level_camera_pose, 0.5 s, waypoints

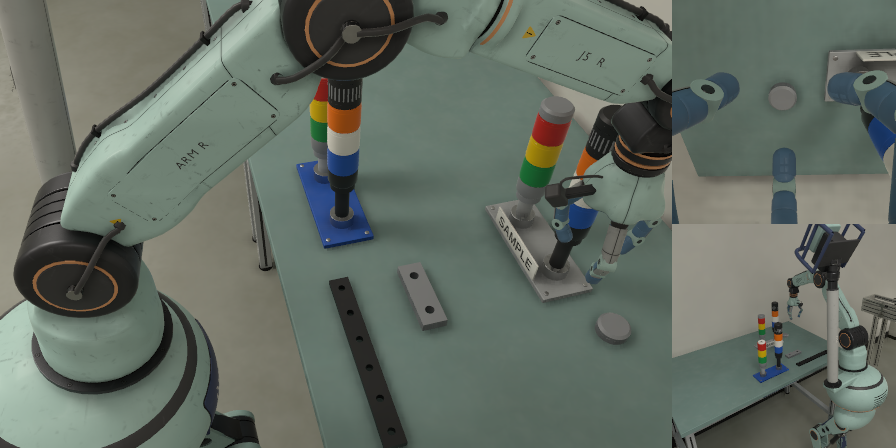R 335 589 514, -1 100 0, 28 1 96, 64, tips 0 -40 146, 34 20 147, -35 20 146. Base. Camera 804, 1 73 69, 100 -1 0
R584647378499600500528501596064t500500500i500500500m500500500 B500500500

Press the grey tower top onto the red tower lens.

R609686384500600500528500596065m499500500
